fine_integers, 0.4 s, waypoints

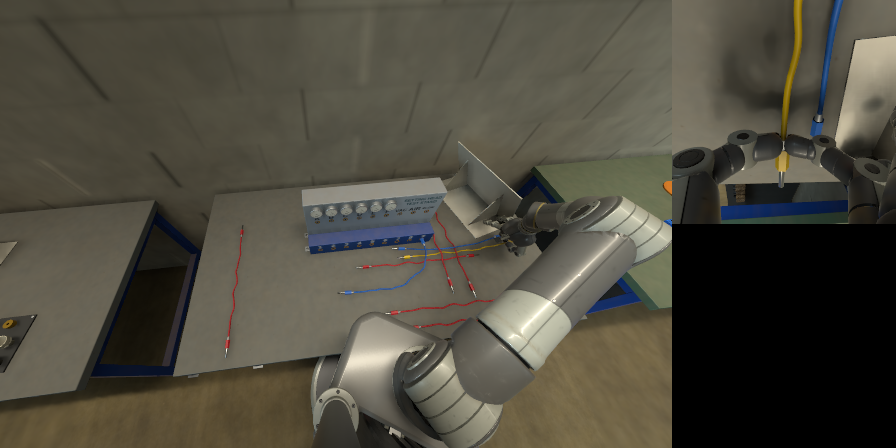R 735 -306 838, 26 -15 -95, 79 60 12, 1, tips 0 -13 158, 30 112 167, 0 10 160, -30 112 167. Base. Head 24 56. Camera 5 185 1698, 51 22 -83, 40 -92 0
73517,-30614,83832,12757,25328,-239,56,0,-1337,15759,3034,11158,16693,0,1049,16020,-3034,11206,16693,0,0,0,4117,9859

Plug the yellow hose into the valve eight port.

72965,-30618,84250,12538,25437,-202,0,0,-846,15587,3034,11556,16435,0,239,15626,-3034,11492,16426,4,0,-1,4109,9859
